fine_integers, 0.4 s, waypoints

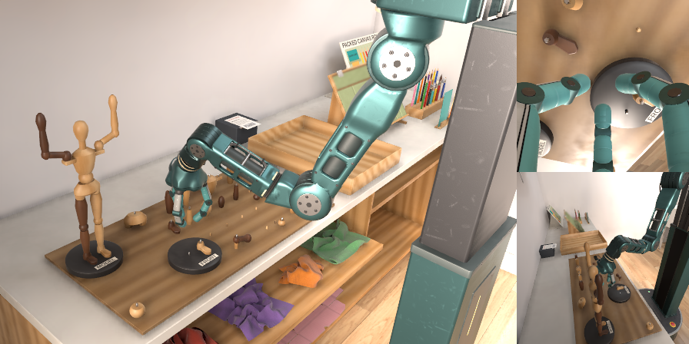R 488 156 88, 0 0 -100, -99 10 0, 30, tips 0 -23 153, 20 12 152, -20 12 153. Base. Camera -341 872 785, 57 -68 -46, -74 -67 6
48836,15572,8837,-21048,23315,81,3018,0,-2335,15265,2034,1174,15235,-2021,1167,15255,0,0,0

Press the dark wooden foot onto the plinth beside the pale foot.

56596,14422,6325,-20015,24199,21,3024,0,-2364,15274,2064,1176,15232,-2041,1163,15250,1,0,4
